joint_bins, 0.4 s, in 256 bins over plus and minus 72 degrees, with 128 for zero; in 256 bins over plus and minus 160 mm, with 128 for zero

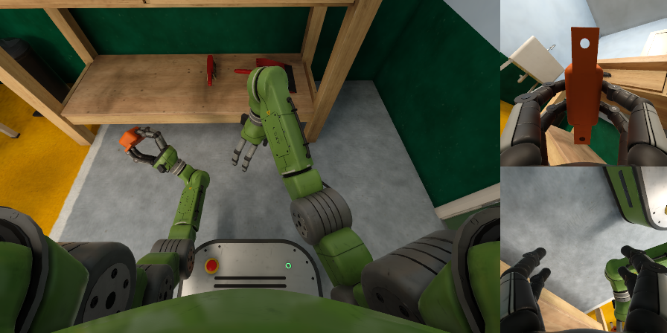R joints -21 -8 85 41 119 161 -13, 471 -3 440, -6 15 -99, -84 53 13, 113, tips 19 -64 147, 18 64 147, -18 64 147, -18 -64 147. L joints 0 -2 15 61 17 98 38, 514 383 459, 32 73 61, 54 -67 51, 43, tips 19 29 146, 18 -30 146, -18 -30 146, -18 29 146. Torso joints 164. Base. Head 0 60. Camera 99 0 994, 50 0 -87, 0 -100 0

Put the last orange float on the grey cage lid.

132 138 130 119 149 131 104 229 128 128 128 128 128 128 128 128 128 128 128 128 130 133 120 124 71 143 124 58 128 128 128 128 128 128 128 128 128 128 128 128 128 128 128 128 128 128
